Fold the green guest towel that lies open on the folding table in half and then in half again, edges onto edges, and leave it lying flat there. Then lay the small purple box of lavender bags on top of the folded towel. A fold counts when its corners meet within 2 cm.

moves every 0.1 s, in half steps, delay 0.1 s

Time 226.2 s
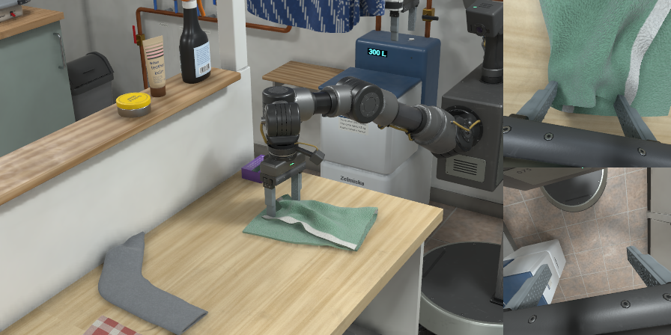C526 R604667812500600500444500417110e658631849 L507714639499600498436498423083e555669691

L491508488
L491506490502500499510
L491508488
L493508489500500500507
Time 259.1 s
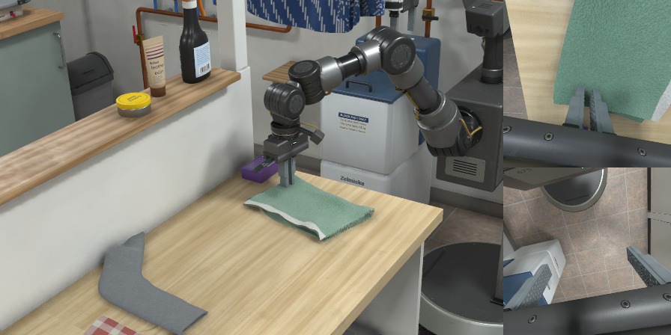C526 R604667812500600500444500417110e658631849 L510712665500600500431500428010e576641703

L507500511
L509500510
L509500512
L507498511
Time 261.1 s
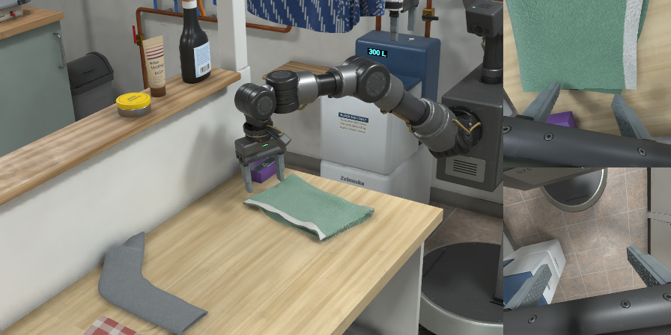C526 R604667812500600500444500417110e658631849 L496709659506600504412507453075e559658697

hold
L502510499
L502516499
L502520499
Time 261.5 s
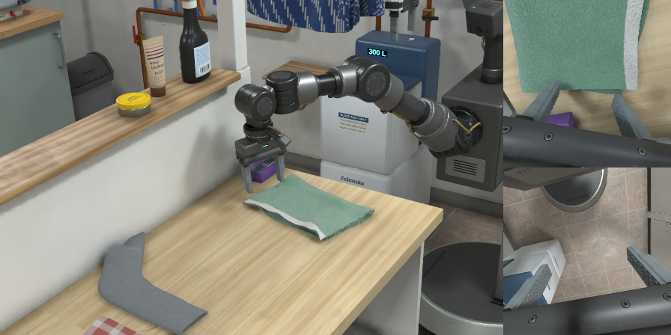C526 R604667812500600500444500417110e658631849 L497710659506600504412507453075e560658697

L500518500
L500514500
L500510500
L500506500
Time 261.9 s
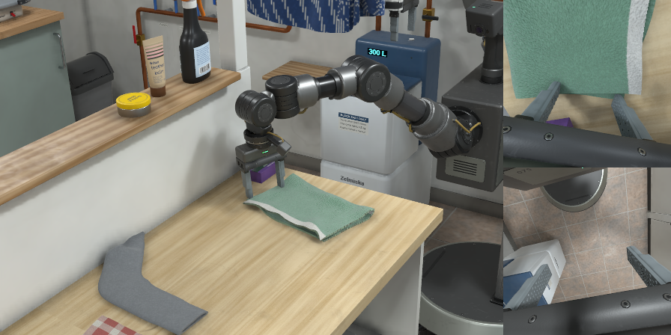C526 R604667812500600500444500417110e658631849 L497714659506600504412507453075e560658697

L500506500
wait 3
L500506500499498498505
L502506501
L505506503500498500511
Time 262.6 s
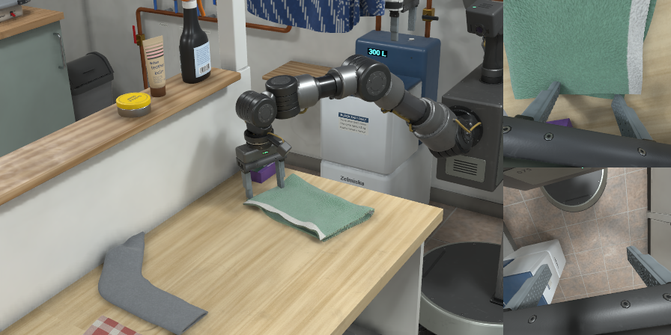C526 R604667812500600500444500417110e658631849 L497714659506600503412507452080e560657698

L507506504
L507506504502498499506
L507506504
L505506503500498500505
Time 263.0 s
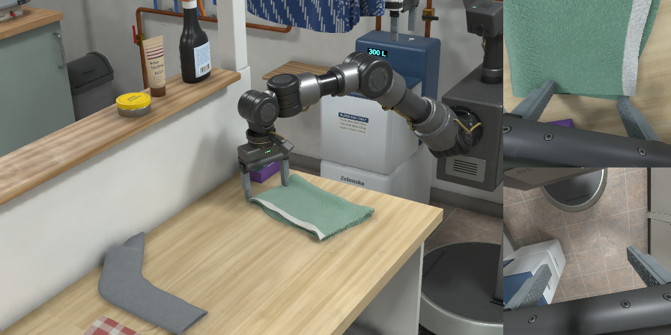C526 R604667812500600500444500417110e658631849 L498714660505600503413506452092e561655698

L507506504
L507506504501498498500
L505506503501498498500
hold
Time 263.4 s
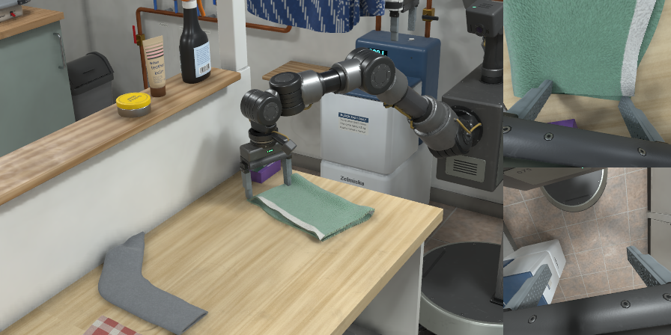C526 R604667812500600500444500417110e658631849 L499714661505600502413505451097e563654699

hold
L504504501505498495507
L507502502508498490511
L507496504507500488500
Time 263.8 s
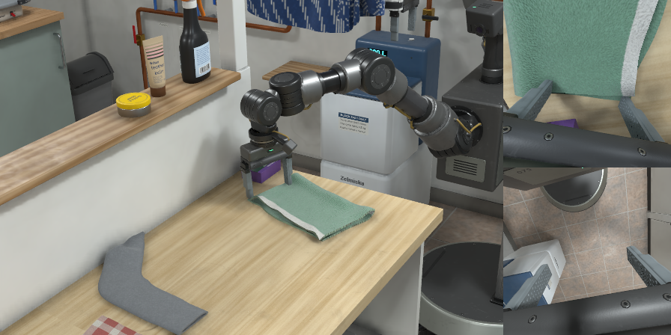C526 R604667812500600500444500417110e658631849 L499713661507600504414508450101e562655699

L507490502506500490500
L508474498501506498497
L510458491498514507496
L514456484496526509500
